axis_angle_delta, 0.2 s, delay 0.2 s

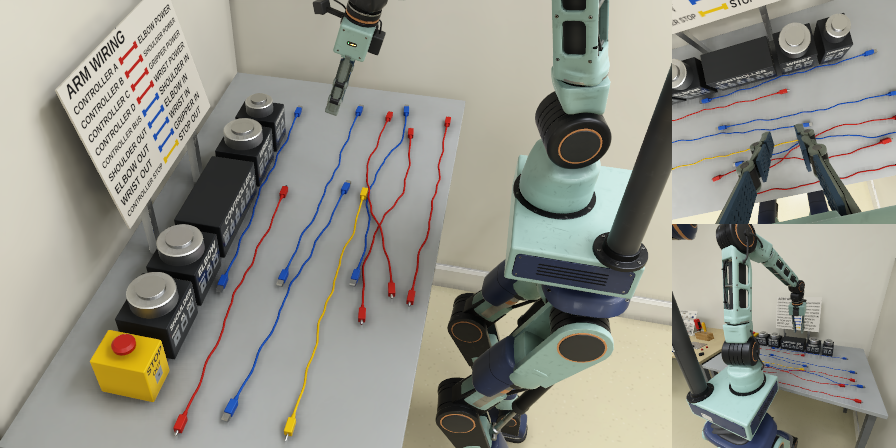R 470 -96 282, 26 2 -97, 2 -100 -1, 36. Base. Camera 188 1059 1055, 17 -71 -68, -97 -24 0

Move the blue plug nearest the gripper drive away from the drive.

position: 3.6 -9.7 -0.4; rotation: -0.16 -0.98 0.12 4.1
base: 0.0 0.0 0.0
